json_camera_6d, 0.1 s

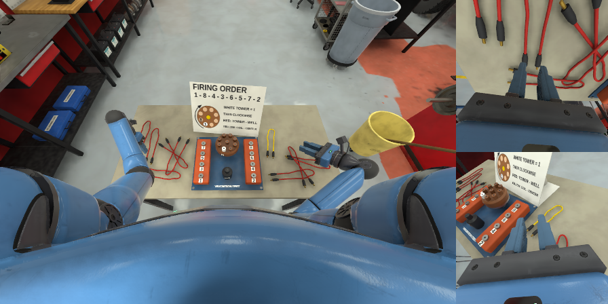R 350 -25 697, -61 -38 69, 73 -61 31, 23. L -474 -8 843, 8 62 78, 99 1 -11, 23. Base. Head 0 63. Camera 832, 0 -45 -89
{"right": {"position": [0.350, -0.025, 0.697], "rotation": [-0.300, -0.696, -0.652, 0.731, -0.607, 0.311], "gripper": 0.023}, "left": {"position": [-0.474, -0.008, 0.843], "rotation": [0.071, -0.783, 0.618, 0.994, 0.006, -0.107], "gripper": 0.023}, "base": [0.000, 0.000, 0.000], "head": [0.000, 1.099]}

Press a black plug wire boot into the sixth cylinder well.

{"right": {"position": [0.350, -0.025, 0.697], "rotation": [-0.300, -0.696, -0.653, 0.731, -0.607, 0.312], "gripper": 0.023}, "left": {"position": [-0.485, 0.006, 0.850], "rotation": [0.009, -0.698, 0.716, 1.000, -0.006, -0.018], "gripper": 0.023}, "base": [0.000, 0.000, 0.000], "head": [0.000, 1.099]}
